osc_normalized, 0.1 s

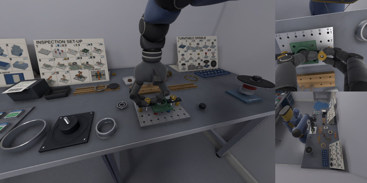R 435 -67 61, 1 0 -100, 1 100 0, 15, tips 0 -20 158, 15 16 161, -15 18 159. Base. Head -3 34. Camera 141 -8 318, 83 -4 -56, -5 -100 0

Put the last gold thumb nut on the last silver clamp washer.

[-0.002, 0.001, -0.002, 0.001, -0.001, -0.191, 1.00, 0.000, 0.000, 0.000, 0.000, 0.000, 0.000, 0.000, 0.000, 0.000, 0.000, 0.000, 0.000, 0.000, 0.000]
